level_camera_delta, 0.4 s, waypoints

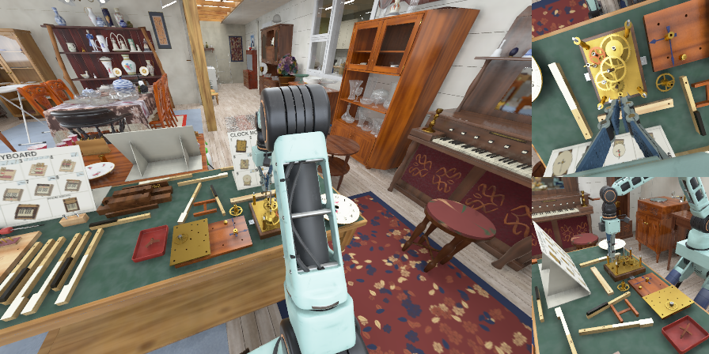R 0 475 602, 0 100 0, -95 0 -31, 6. Base. Camera 603, 0 58 81, 100 0 0

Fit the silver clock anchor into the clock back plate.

R499507499500500500494 B500500500
